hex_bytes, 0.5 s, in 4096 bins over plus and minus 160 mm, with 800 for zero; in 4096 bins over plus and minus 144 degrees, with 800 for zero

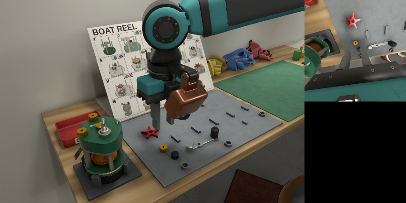R 21 316 462, 0 100 0, 85 0 53, 29. Camera 409, -1 49 87, 100 2 0

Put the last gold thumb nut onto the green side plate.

80980D95E7FF8007FABB5
